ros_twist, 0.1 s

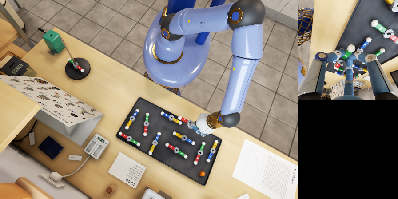R 391 226 97, -5 -21 -98, 97 -23 0, 8, tips 0 -18 145, 6 7 142, -6 7 142. Base. Camera 677 28 961, -38 -5 -92, -28 96 6

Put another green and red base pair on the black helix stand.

twist: {linear: {x: -0.049, y: -0.213, z: 0.072}, angular: {x: 0.11, y: 0.08, z: 0.17}}
gripper: {position: 0.000}
thumb: {thumb_x: 0.000, thumb_y: 0.000, thumb_z: 0.000}
index: {index_x: 0.000, index_y: 0.000, index_z: 0.000}
middle: {middle_x: 0.000, middle_y: 0.000, middle_z: 0.000}
cmd_vel: {linear: {x: 0.000, y: 0.000}, angular: {z: 0.00}}
